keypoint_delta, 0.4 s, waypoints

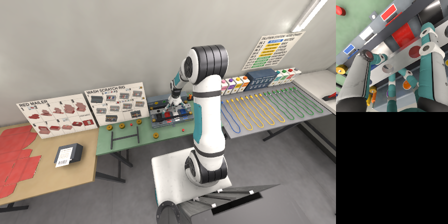R 50 744 575, -3 100 4, -23 -4 97, 34, tips 0 -31 146, 97 -34 141, 13 18 146, -13 18 146, -95 -34 142. Base. Head -14 54. Camera 837, 0 81 58, 100 0 0

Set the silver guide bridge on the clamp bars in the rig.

R500500501501500495499499504t500498500i500501500m501502501r498501500l501500500 B500500500
